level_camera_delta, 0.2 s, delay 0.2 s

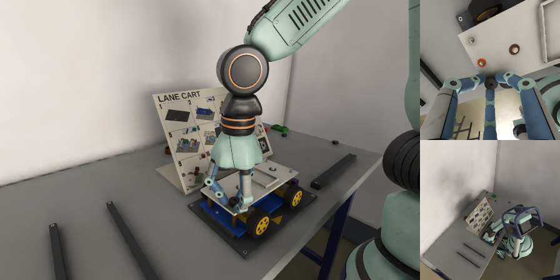R 48 268 347, 0 100 0, 98 0 -22, 23, tips 0 -18 146, 18 10 147, -17 10 147. Base. Camera 360, 0 37 93, 100 0 0

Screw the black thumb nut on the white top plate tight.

R500501501500569500483t500506498i492496497m507496496
